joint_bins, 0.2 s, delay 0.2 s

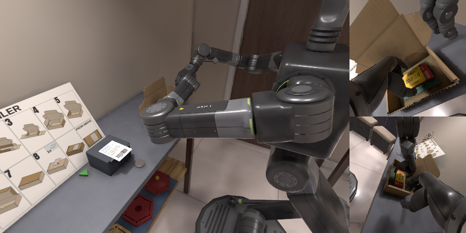R joints 55 53 -47 97 101 -70 -45, 475 -196 934, 3 15 -99, 23 96 16, 36, tips 15 21 124, 21 72 125, 4 72 125, -13 73 122, -27 75 109. L joints 75 12 -89 95 35 -85 85, 492 -43 856, 0 0 -100, -100 0 0, 42, tips 16 -7 125, 15 -86 126, 6 -44 74, -10 -40 66, -22 -40 58. Torso joints 285. Base. Camera 97 631 1364, 40 -74 -55, -88 -48 1

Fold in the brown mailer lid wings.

134 128 127 138 109 135 166 96 128 128 128 128 128 128 128 128 128 128 128 128 128 128 128 124 154 138 150 131 142 131 112 128 128 128 128 128 128 128 128 128 128 128 128 128 128 128 128 128 128 128
